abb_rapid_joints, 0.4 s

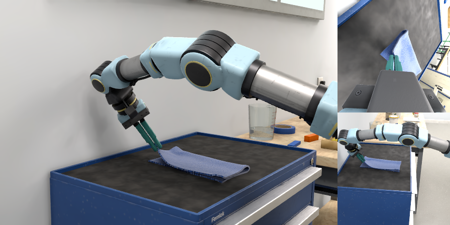R joints 30 64 -36 48 0 88 39, 553 -662 1010, -56 -16 -81, -83 5 56, 3. Torso joints 699. Camera 678 539 1297, -13 -98 -16, -99 13 1
MoveAbsJ [29.8,64.4,-36.3,47.6,-0.5,88.0,38.5], vmax, fine, tool0;
g_MoveTo 2.6;
Set_torso [699.2];

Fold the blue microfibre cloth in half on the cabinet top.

MoveAbsJ [30.1,65.3,-36.4,46.3,-0.5,88.9,39.0], vmax, fine, tool0;
g_MoveTo 0.0;
